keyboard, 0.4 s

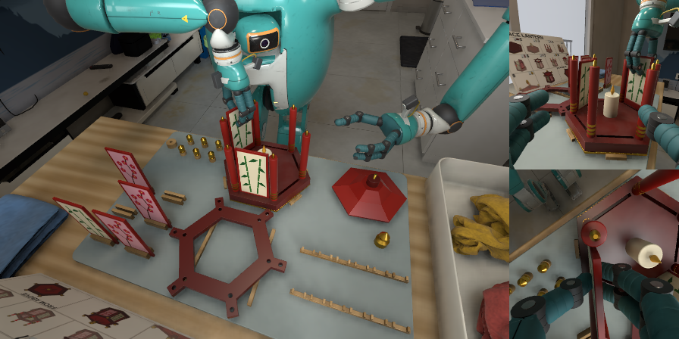R -63 397 535, 6 100 -6, 64 -8 -76, 0, tips 0 -8 145, 12 8 146, -12 8 146. L 194 405 456, -98 0 -19, -19 0 98, 89, tips 0 54 145, 12 -53 146, -12 -53 147. Base. Camera 1340, -5 74 67, 100 7 0

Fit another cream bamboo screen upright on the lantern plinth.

R> f2 s1 thumb 0 -1 1 index 0 -1 -1 middle 0 0 -1
